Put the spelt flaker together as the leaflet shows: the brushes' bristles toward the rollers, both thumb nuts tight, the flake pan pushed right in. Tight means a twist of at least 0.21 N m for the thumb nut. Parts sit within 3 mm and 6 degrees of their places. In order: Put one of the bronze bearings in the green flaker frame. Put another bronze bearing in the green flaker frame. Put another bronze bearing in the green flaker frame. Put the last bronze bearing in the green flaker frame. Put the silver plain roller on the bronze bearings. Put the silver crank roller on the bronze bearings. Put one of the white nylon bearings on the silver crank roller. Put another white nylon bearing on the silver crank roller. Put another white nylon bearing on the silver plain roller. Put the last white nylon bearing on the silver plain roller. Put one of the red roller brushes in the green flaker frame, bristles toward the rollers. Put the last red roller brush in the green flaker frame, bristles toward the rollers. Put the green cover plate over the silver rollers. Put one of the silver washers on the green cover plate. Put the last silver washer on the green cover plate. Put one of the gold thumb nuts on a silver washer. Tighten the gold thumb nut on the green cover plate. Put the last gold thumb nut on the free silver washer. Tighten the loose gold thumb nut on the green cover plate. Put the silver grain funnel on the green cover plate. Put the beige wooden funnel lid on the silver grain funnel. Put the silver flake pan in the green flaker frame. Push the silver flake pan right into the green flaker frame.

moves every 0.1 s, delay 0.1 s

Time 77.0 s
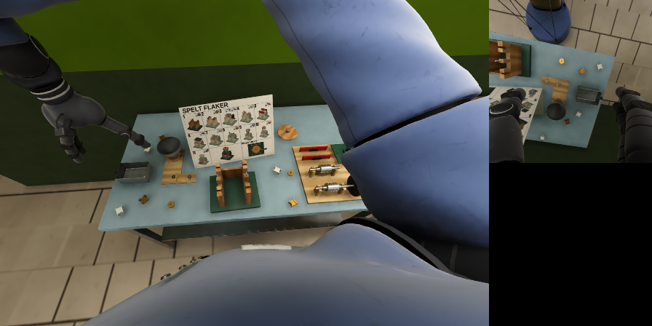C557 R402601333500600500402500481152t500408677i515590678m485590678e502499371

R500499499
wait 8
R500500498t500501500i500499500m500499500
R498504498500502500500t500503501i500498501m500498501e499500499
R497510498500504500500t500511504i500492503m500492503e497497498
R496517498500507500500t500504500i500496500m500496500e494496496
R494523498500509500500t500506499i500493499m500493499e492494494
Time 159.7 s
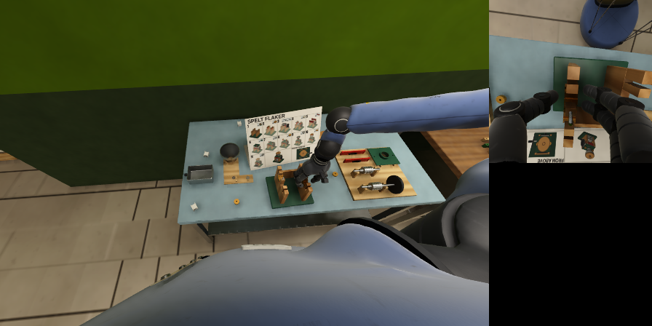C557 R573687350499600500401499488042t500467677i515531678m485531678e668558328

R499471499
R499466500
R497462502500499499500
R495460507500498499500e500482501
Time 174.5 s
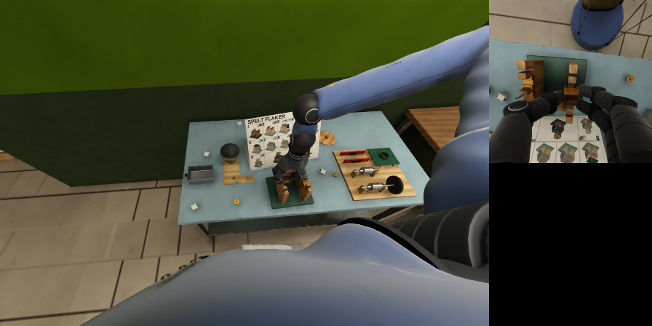C557 R546674346500600500401500487020t500479677i515522678m485522678e642543358

R499508499
R499506498
R499504498
hold
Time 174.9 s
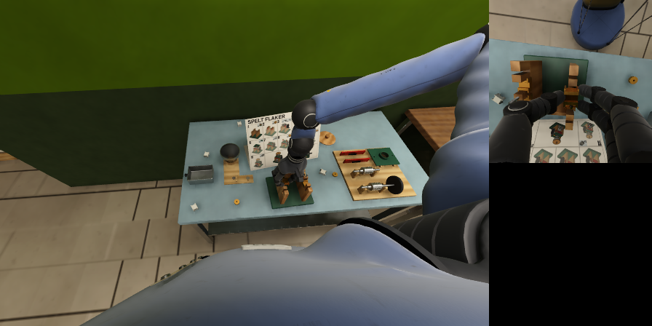C557 R546679346500600500401500487020t500479677i515522678m485522678e641546358

hold
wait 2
R499499499
R499500499500501500500
R498500499
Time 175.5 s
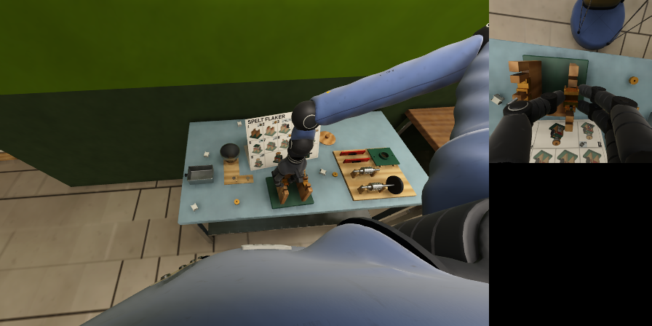C557 R546680346500600500401500487020t500479677i515522678m485522678e641547358

R498500499501501500500
R498500500
hold
R499499498
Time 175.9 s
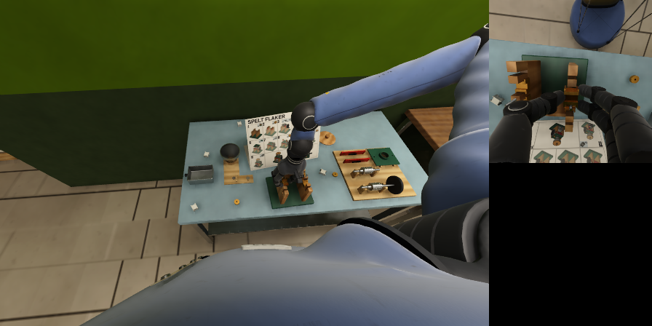C557 R545680346500600500401500488020t500479677i515522678m485522678e641547359

R499499498
hold
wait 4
R498499498
hold
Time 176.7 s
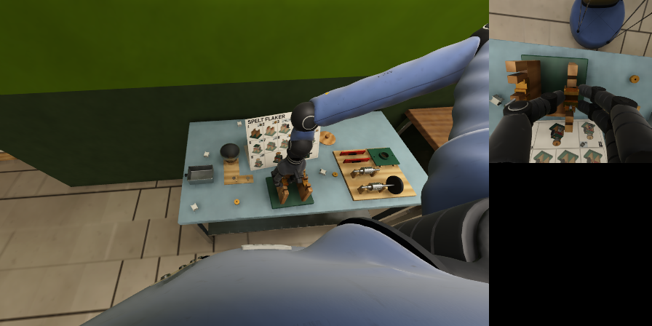C557 R545681346500600500401500488020t500479677i515522678m485522678e641547359

hold
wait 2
R500499498
R500501498
R499502499
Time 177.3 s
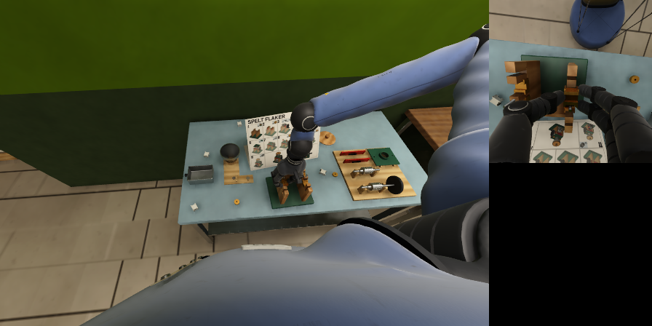C557 R545681346500600500401500488020t500479677i515522678m485522678e641548359

R499502499
R499498499
hold
R499499498
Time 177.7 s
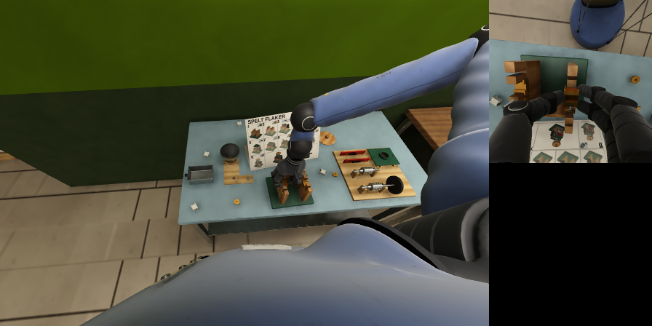C557 R545681346500600500401500488020t500479676i515522678m485522678e641548359

hold
hold
hold
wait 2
R499498499
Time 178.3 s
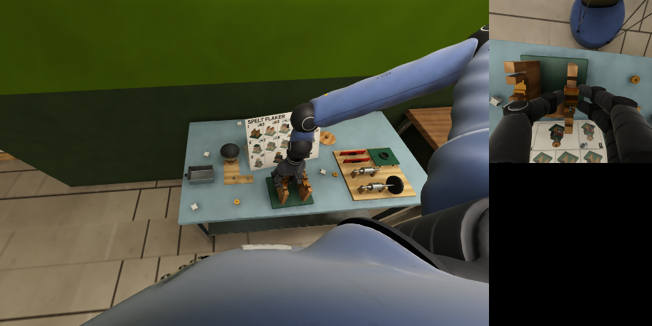C557 R545681346500600500401500488020t500479676i515522678m485522678e641548359

hold
R499499499
R499501499
R498502499
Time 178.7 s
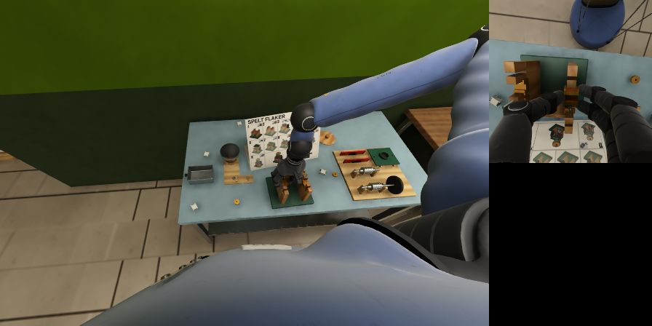C557 R545681346500600500401500488020t500479676i515522678m485522678e641548359

R499502499
R499502499
R499502499
R499502499
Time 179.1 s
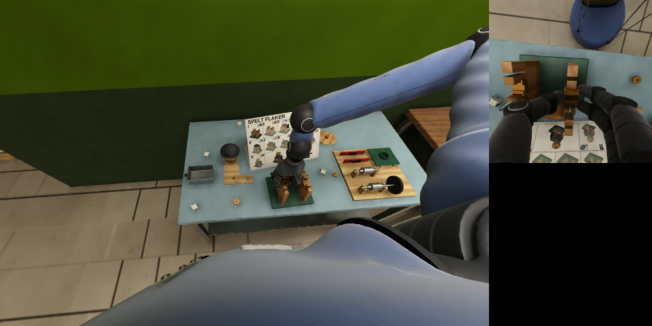C557 R545683346500600500401500488020t500479676i515522678m485522678e640549359

R499502499
R499502499
R499502499
R499503499
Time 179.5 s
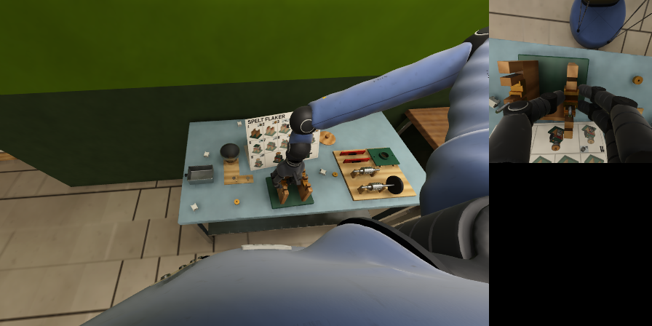C557 R545685346500600500401500488020t500479676i515522678m485522678e640550359

R499503499
R499502499
R499502499t500509497m500492497
R499502499
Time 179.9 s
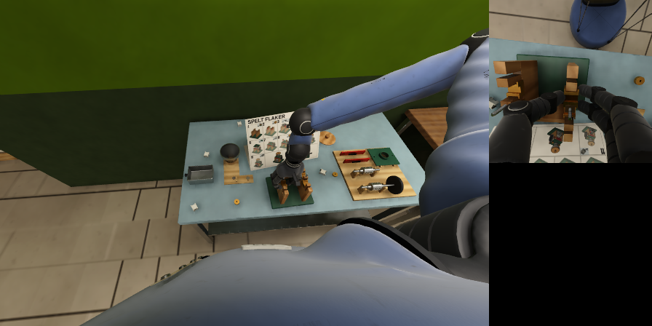C557 R545686346500600500401500488020t500479676i515522678m485522678e640552359

R499502499
R500502499
R500503498
R499503498
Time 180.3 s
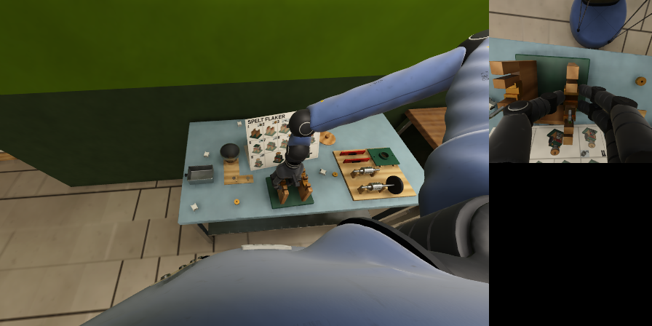C557 R545688346500600500401500488020t500479677i515522678m485522677e640553359

R499502499
R499502499
R499502498
R499502498
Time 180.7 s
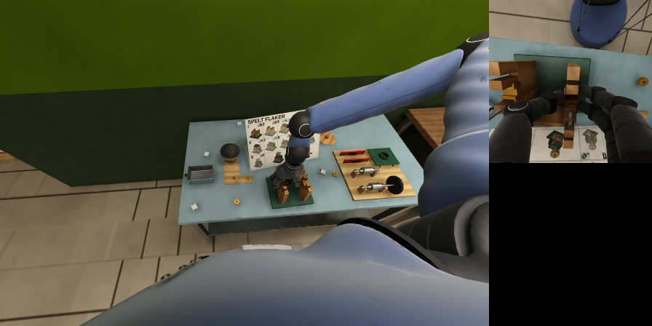C557 R545690346500600500401500488020t500479677i515522678m485522677e640554359

R499502498
R499502499
R499502499
R499498499
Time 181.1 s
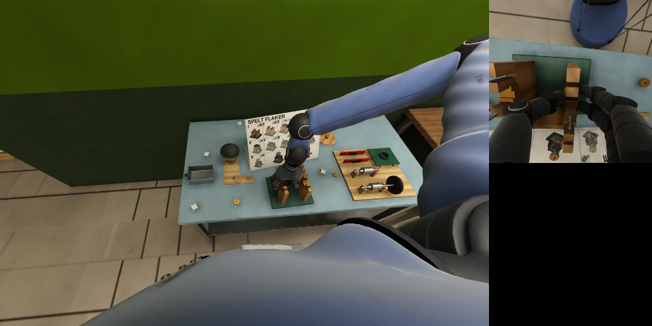C557 R545691346500600500401500488020t500479677i515522678m485522677e640555359

R499498499
hold
hold
hold
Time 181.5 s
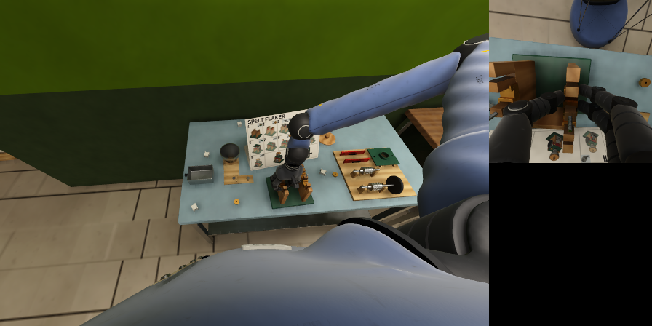C557 R545691346500600500401500488022t500478677i515522678m485522678e640555359

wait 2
Rt500504499i500496499m500496499
Rt500499500i500501500m500501500
Rt500498500i500502500m500502500
Rt500497500i500503500m500503500
Rt500497500i500504500m500504500
Rt500491500i500508500m500508500
Rm500506500
hold
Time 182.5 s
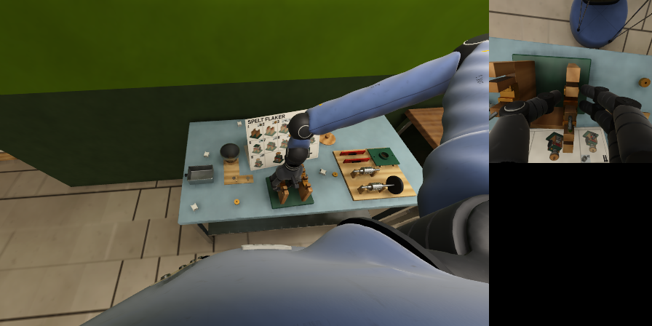C557 R545691346500600500401500488034t500471677i515528678m485528678e640555359

Rm500502500
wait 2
R499495499
R499490499
R499484499
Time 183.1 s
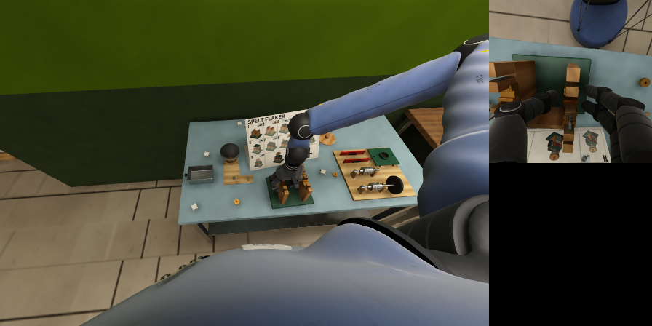C557 R545691346500600500401500488041t500467677i515531678m485531678e640555359

R499479499
R498474499
R498470499
R500465499e507476495
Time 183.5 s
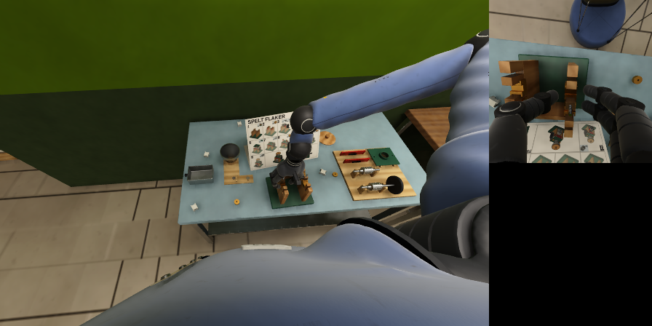C557 R545682346499600501401499488042t500467677i515531678m485531678e641550358

R504463501499499499500
R513468504499495499500
R521476507500491500500
R527482509500489500500
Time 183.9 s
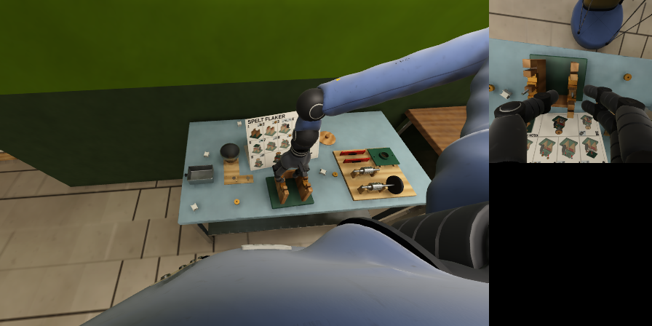C557 R548668347500600500401500485042t500467677i515532678m485531678e646540354

R527487509500489499500
R523491509499491499500
R518493507500493499500e518496479
R513494505500494499500
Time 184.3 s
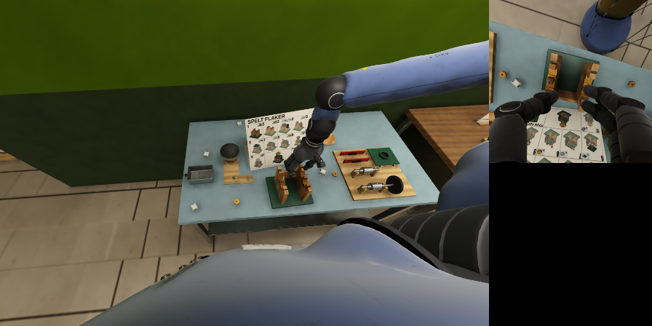C557 R559662352499600500405499470042t500467677i515532678m485531678e658538342

R508495503500496499500
R504496501
hold
hold
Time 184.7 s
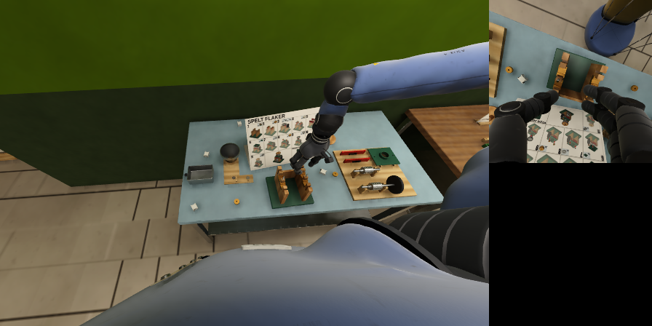C557 R564660353500600500407500464042t500467677i515532678m485531678e662536338

hold
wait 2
R498499499
hold
hold
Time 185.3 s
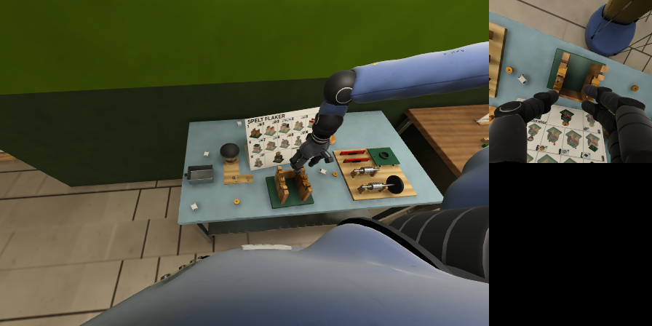C557 R563660353500600500407500464042t500467677i515532678m485531678e661536338

hold
R504499499500497500500t500499499m500501500
R510500500500495500500t500498499i500502500m500502500
R516500502500494500500t500498500
R522500503500492500500t500497500i500503500m500503500
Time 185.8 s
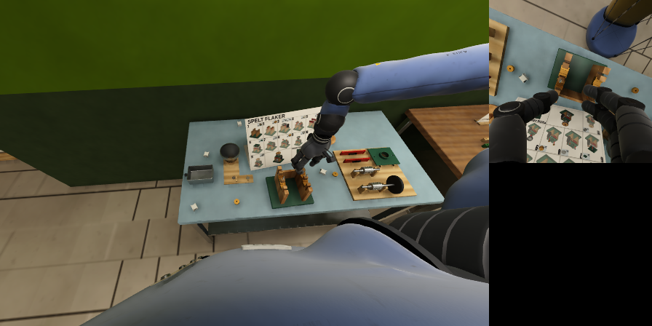C557 R566660354500600500408500461043t500467676i515532678m485532678e663537336

R528500505500489500500
R533501507501486500500t500497500i500503500m500503500e525505463
R538501508501484500500e526505459
R542501508500483500500t500496500i500504500m500504500
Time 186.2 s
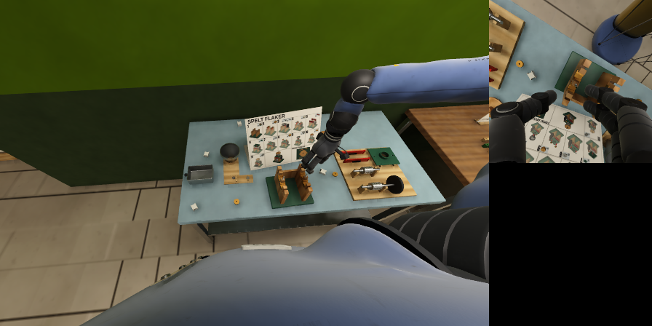C557 R577661356500600500415500447049t500464676i515535678m485535678e672539323

R544502508500483499500
R543502509501483499500t500496500i500504500m500504500
R543501509501482499500
R544501509501482499500t500496500i500504500m500504500
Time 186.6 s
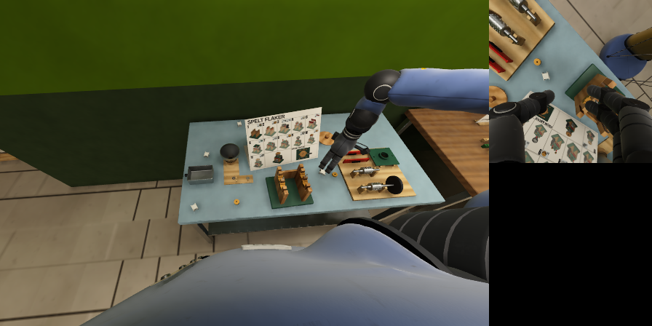C557 R596664361500600499432499427056t500460676i515538678m485539678e681543306

R543501509501483500500
R543502509501483500500t500496500i500504500m500504500
R543502509501482499500
R543502509501482499500t500496500i500504500m500504500
